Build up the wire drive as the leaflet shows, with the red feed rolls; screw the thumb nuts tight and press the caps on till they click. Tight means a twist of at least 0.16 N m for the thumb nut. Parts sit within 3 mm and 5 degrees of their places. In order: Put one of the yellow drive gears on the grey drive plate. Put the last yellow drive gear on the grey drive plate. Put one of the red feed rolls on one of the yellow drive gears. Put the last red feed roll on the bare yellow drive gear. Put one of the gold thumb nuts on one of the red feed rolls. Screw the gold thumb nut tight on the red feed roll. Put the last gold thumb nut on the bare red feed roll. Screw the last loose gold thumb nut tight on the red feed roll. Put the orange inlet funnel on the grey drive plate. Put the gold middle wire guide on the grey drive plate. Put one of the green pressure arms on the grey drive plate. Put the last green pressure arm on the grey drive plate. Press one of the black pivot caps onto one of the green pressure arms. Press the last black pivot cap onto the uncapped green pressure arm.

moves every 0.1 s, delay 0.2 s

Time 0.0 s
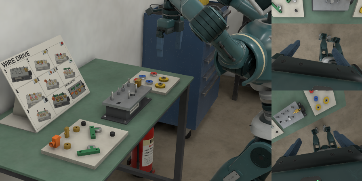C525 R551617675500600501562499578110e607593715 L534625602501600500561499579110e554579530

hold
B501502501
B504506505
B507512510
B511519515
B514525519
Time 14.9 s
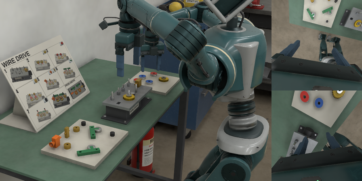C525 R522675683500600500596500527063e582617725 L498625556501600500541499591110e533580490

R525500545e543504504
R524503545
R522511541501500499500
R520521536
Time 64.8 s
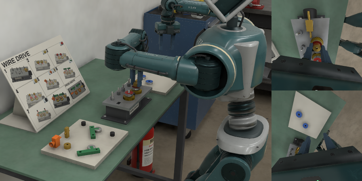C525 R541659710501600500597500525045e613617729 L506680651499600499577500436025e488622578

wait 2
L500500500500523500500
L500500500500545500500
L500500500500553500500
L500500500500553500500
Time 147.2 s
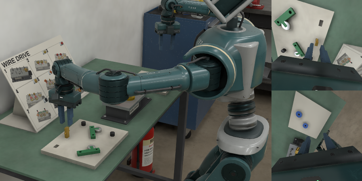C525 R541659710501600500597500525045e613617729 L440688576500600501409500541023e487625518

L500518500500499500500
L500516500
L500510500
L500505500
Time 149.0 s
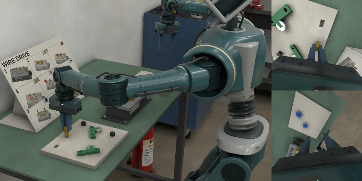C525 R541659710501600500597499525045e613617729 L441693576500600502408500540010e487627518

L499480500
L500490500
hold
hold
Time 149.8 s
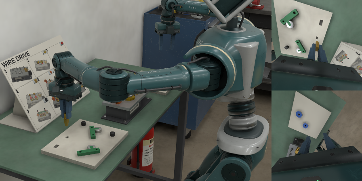C525 R541659710501600500597499525045e613617729 L441681577500600501408500540010e488623517

L517464520
L526473530e496484514
L533486538
L536494541
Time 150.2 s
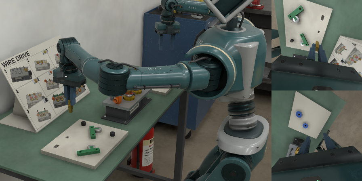C525 R541659710501600500597499525045e613617729 L446668583500600502408499540010e487619519

L536498541
L536499541
L536500542
L536500542
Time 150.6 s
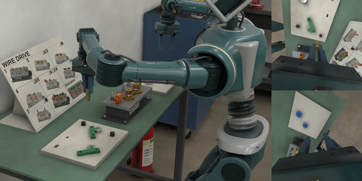C525 R541660710501600500597499525045e613617729 L461666601500600501408500540010e485615528

L536500542
L536500542
L537499542
L537499542e505493543
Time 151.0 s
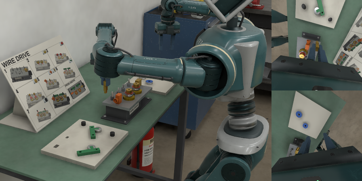C525 R541659710501600500597499525045e613617729 L476666620500600501408500540010e482615543

L536500541501501500500
L532505538
L527511531
L516520519
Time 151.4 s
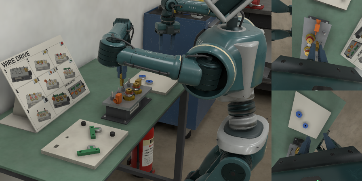C525 R541660710501600500597499525045e613617729 L491666639500600502409500541010e484613561

L506525507
L501521501
L499513500
L499508500
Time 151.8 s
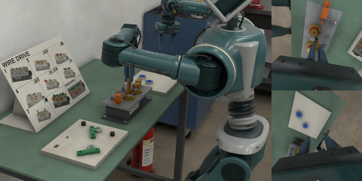C525 R541659710501600500597499525045e613617729 L497675646500600502409500541010e485617571

L500504500
L500502500
hold
hold
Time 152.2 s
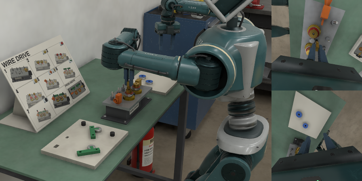C525 R541659710501600500597500525045e613617729 L497678646500600502409499541010e485619571

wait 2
L500501498
hold
L500502499
L501502500499500500500
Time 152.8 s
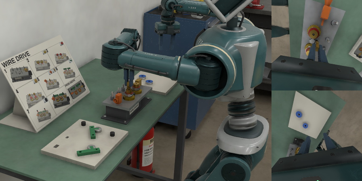C525 R541660710501600500597500525045e613617729 L497678645500600502409499541010e485619571

hold
L500501500
hold
hold
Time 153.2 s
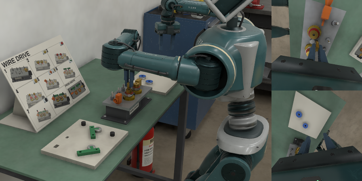C525 R541660710501600500597500525045e613617729 L497679645500600501409500541010e485619571

hold
L500502500
L500504500
L500504500
L500503500
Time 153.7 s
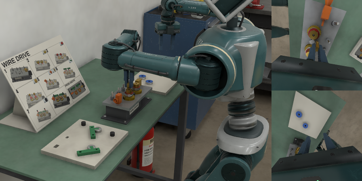C525 R541659710501600500597500525045e613617729 L497680645500600501409500541010e485620571

hold
hold
hold
L499502500
L499504500
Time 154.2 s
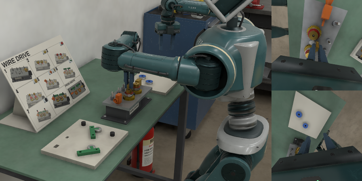C525 R541659710501600500597500525045e613617729 L497681645500600501409500541010e485620571

L500505500
L500503500500500501515
L500501500500500501509
hold
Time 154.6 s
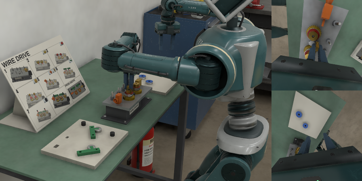C525 R541659710501600500597500525045e613617729 L497683645500600501409500541010e485621571

hold
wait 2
L500492500
L499483498500498500500
L495479487500491500500
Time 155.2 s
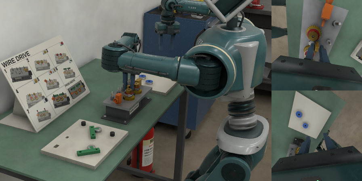C525 R541659710501600500597500525045e613617729 L497683645499600501409499541019e485621571

L490480475500483499511
L485487465500476499500
L483495460500473500500
L483501458500471500500
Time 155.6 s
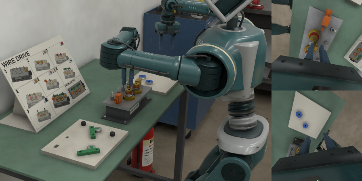C525 R541660710500600500597500525045e613617729 L495675640500600501404499528020e484617565

L483502458500470500500
L483502457500470500500
L483501457499471500500
L482501457499471499500e505499459
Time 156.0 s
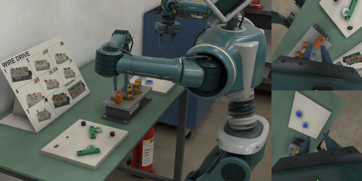C525 R541659710500600500597500525045e613617729 L488674621499600502401499485030e482616546

L482502458500470499500e508498458
L482503458500470500500
L482503457499471500500
L482502457499471500500
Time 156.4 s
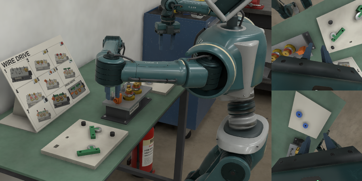C525 R541659710500600500597500525045e613616729 L481674602499600502418500443030e485616527

L483502457499471500500
L482501458500471500500
L482501458500470500500
L482502458500470500500
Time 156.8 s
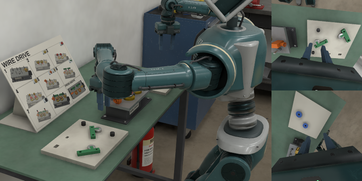C525 R541659710500600500597500525045e613616729 L474675583499600500450500413030e491618510

L482503458499471500500
L482507458499471500500
L483514460500472500500
L486525467500477500500
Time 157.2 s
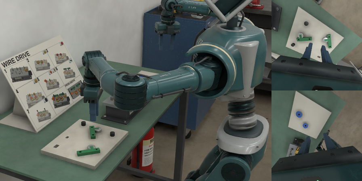C525 R541659710500600500597500525045e613616729 L467676564499600500493500400030e500620497

L490533476499483500500
L494534486499490500500
L497529494500496500500e499503500
L500518499e498501501
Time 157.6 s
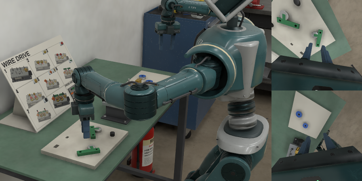C525 R541659710500600500597500525045e613616729 L462686550499600499528500404030e507623491

L500509501e499501501
L500504501e499500500
hold
hold
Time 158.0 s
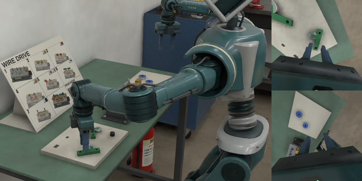C525 R541660710501600500597499525045e613617729 L461695548499600499532500405030e506625491

hold
L500506500
L500512499
L500514499
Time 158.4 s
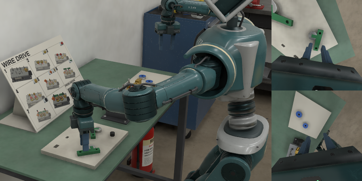C525 R541659710500600500597500525045e613617729 L461696548499600499532500405030e506624491

L500512500
L500508500
L499504500
L500501500
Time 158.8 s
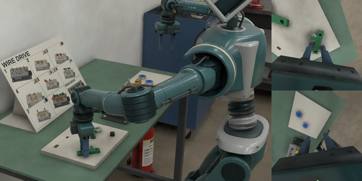C525 R541659710501600500597500525045e613617729 L461701548500600499532500405030e505626492

hold
L500500500500500500470
hold
hold
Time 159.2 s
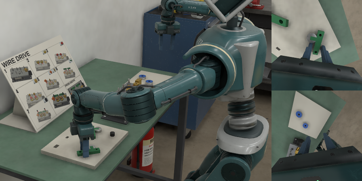C525 R541659710501600500597500525045e613617729 L461702548499600499532500405030e505626492

hold
L500499500
L500493500
L500485500
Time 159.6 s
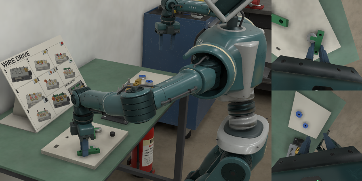C525 R541659710501600500597500525045e613617729 L461702548499600499532500405017e505626492

L500475500
L501468501
L501472501
L500480500
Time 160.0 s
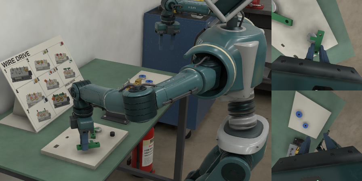C525 R541659710501600500597499525045e613617729 L461694548499600499532500405017e506625491

L500490500
L500497500
hold
hold
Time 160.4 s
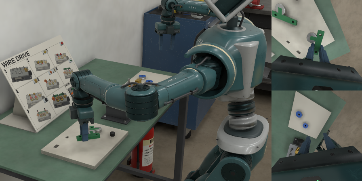C525 R541659710501600500597500525045e613617729 L461687548499600499532500405017e507623490

L500491501
L501482505500502500500
L506474517500510500500
L510471529500518500500
L513479538500522500500e484489518
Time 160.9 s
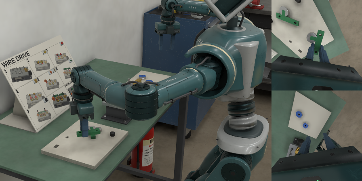C525 R541659710501600500597500525045e613617729 L461682550499600499529500404017e507623490

L515490543500525500500
L515496544500526500500
L516499545500526500500
L515500545501526500500
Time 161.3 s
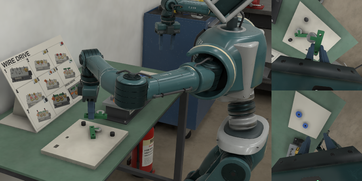C525 R541660710501600500597499525045e613617729 L467674567499600499494499400017e500619498

L515500545501526500500
L515500545500526500500
L515500545500526500500
L515500545500526500500e487494540
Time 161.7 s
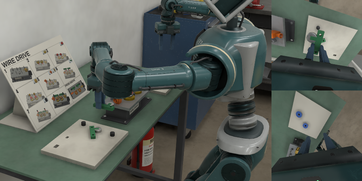C525 R541659710501600500597499525045e613617729 L472674587499600500456499410017e491617512

L515500545501526500500
L514499544501526500500
L514500543500526500500
L515500544500525500500
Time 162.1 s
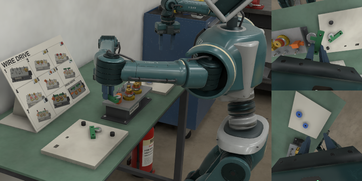C525 R541659710501600500597499525045e613616729 L478674607499600501424499435017e484616530

L516500544501525500500
L515499544501526500500
L514499544500526500500
L514499544500526500500
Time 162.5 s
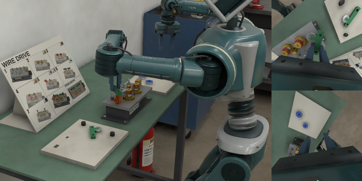C525 R541660710501600500597499525045e613617729 L483674624499600501407499464017e482616549

L515499544501526500500
L515499544501526500500
L515500544500526501500
L513502539500523501500
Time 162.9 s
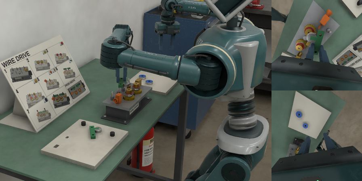C525 R541659710501600500597499525045e613617729 L490674646500600501400500508017e485617569

L510504532501518500500
L506505520501511500500
L503506509500505500500
L501506503500502500500
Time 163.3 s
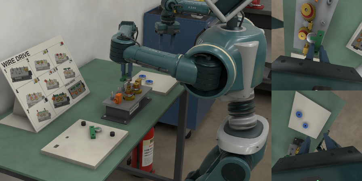C525 R541660710501600500597499525045e613617729 L494675662500600501408500538017e492619586

L500504501
L500502500
hold
hold
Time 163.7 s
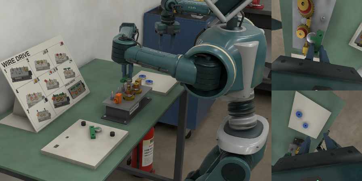C525 R541659710501600500597500525045e613617729 L495677664500600501409500541017e493620588

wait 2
L500502500
L500504500500500501500
L501506500
L501507500
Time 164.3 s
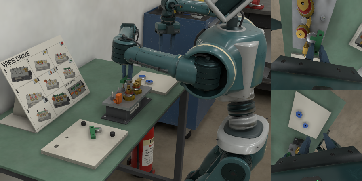C525 R541659710501600500597500525045e613617729 L495678664500600501409499541017e493621588

L500506500
L500503500
hold
hold
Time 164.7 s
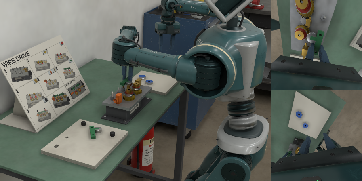C525 R541659710501600500597500525045e613617729 L495681664499600501409499541017e493622589

L500500500
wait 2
L500502500
L500505500
L500507500
L500507501
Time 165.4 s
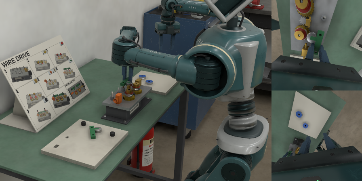C525 R541659710501600500597500525045e613617729 L495681664499600501409499541017e493622589

hold
L500502500500500500515
L500501500500500500509
hold
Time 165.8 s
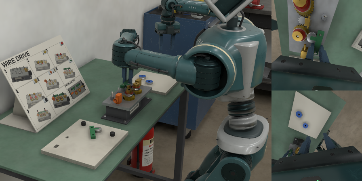C525 R541659710501600500597500525045e613617729 L495684664499600501409499541017e493624589

hold
hold
hold
L500493500
L499485497
